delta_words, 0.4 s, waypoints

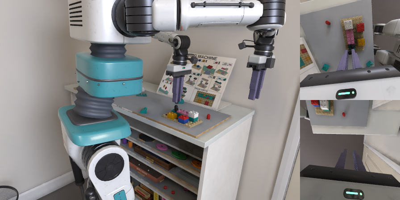R 438 241 871, -1 100 0, 77 0 64, 26. L 141 309 996, 1 100 0, -71 0 -70, 14. Base. Camera 395, 1 30 95, 100 -5 0

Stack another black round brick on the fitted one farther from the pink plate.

R right 0 L down 7 near 1 close 14
